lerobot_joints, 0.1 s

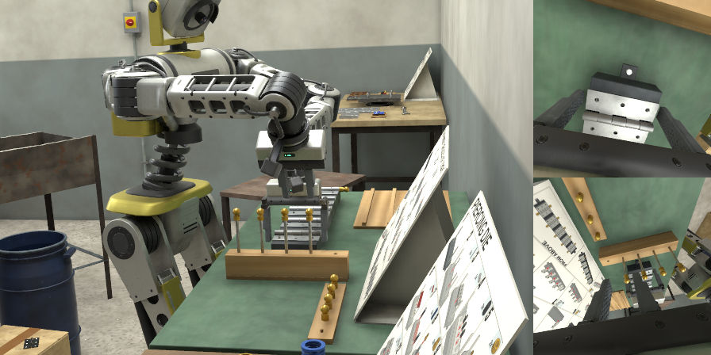R joints 94 50 -95 53 124 -98 -102, 511 -342 205, -16 50 -85, -96 -29 0, 33. L joints 74 -7 -95 74 -104 83 10, 388 -115 42, 0 0 -100, -96 -29 0, 110. Torso joints 436. Base. Camera 1067 -1470 511, -47 86 -22, 88 47 -5
{"right_j1.pos": 93.8, "right_j2.pos": 50.5, "right_j3.pos": -94.7, "right_j4.pos": 52.9, "right_j5.pos": 124.0, "right_j6.pos": -97.8, "right_j7.pos": -102.5, "right_grip.pos": 30, "left_j1.pos": 74.3, "left_j2.pos": -7.1, "left_j3.pos": -94.6, "left_j4.pos": 73.9, "left_j5.pos": -104.4, "left_j6.pos": 83.4, "left_j7.pos": 9.6, "left_grip.pos": 100, "t1.pos": 435.7, "forward.pos": 0.0, "left.pos": 0.0, "turn_left.pos": 0.0}

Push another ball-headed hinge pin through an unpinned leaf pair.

{"right_j1.pos": 93.7, "right_j2.pos": 50.6, "right_j3.pos": -94.7, "right_j4.pos": 53.3, "right_j5.pos": 124.0, "right_j6.pos": -97.6, "right_j7.pos": -102.3, "right_grip.pos": 30, "left_j1.pos": 74.8, "left_j2.pos": -7.0, "left_j3.pos": -94.2, "left_j4.pos": 74.4, "left_j5.pos": -104.0, "left_j6.pos": 83.9, "left_j7.pos": 9.7, "left_grip.pos": 100, "t1.pos": 435.8, "forward.pos": 0.0, "left.pos": 0.0, "turn_left.pos": 0.0}
